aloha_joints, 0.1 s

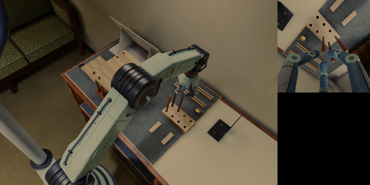R joints 0 40 72 0 64 -105, 609 3 1044, 0 0 -100, -26 96 0, 25, tips 0 -20 146, 17 10 147, -18 10 147. Torso joints 322. Base. Camera 62 -248 1876, 38 40 -83, 73 -69 0
[-0.004, 0.702, 1.253, 0.002, 1.120, -1.836, 0.17, 0.000, -0.020, 0.146, 0.017, 0.010, 0.147, -0.018, 0.010, 0.147, 0.322, 0.000, 0.000, 0.000]

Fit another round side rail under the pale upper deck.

[-0.006, 0.713, 1.257, 0.000, 1.105, -1.833, 0.17, 0.000, -0.020, 0.146, 0.018, 0.010, 0.146, -0.018, 0.010, 0.146, 0.322, 0.000, 0.000, 0.000]
